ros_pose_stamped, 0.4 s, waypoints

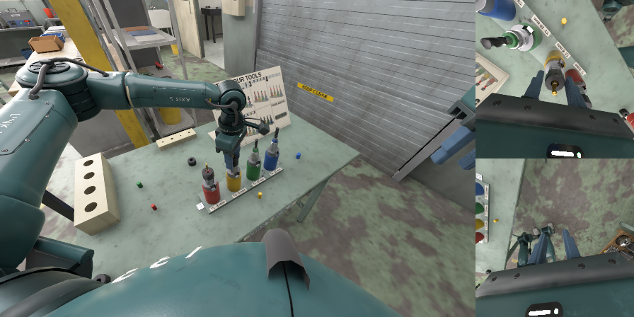R 393 -323 1104, 0 -1 -100, -12 -99 1, 31. L 464 107 935, 0 0 -100, -98 20 0, 42. Base. Head 12 46. Camera 108 17 1320, 68 14 -72, 21 -98 0
right_pose: {position: {x: 0.3934, y: -0.3227, z: 1.1036}, orientation: {x: 0.998, y: -0.060, z: -0.001, w: 0.003}}
right_gripper: {position: 0.0307}
left_pose: {position: {x: 0.4641, y: 0.1074, z: 0.9347}, orientation: {x: 0.631, y: -0.776, z: 0.001, w: 0.000}}
left_gripper: {position: 0.0418}
base: {forward: 0.0000, left: 0.0000, turn_left: 0.000}
head: {pan: 0.208, tilt: 0.801}

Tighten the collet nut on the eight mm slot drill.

right_pose: {position: {x: 0.3933, y: -0.3227, z: 1.1037}, orientation: {x: 0.998, y: -0.060, z: -0.001, w: 0.003}}
left_pose: {position: {x: 0.4640, y: 0.1072, z: 0.9349}, orientation: {x: 0.632, y: -0.775, z: 0.001, w: 0.001}}
left_gripper: {position: 0.0258}
head: {pan: 0.206, tilt: 0.800}
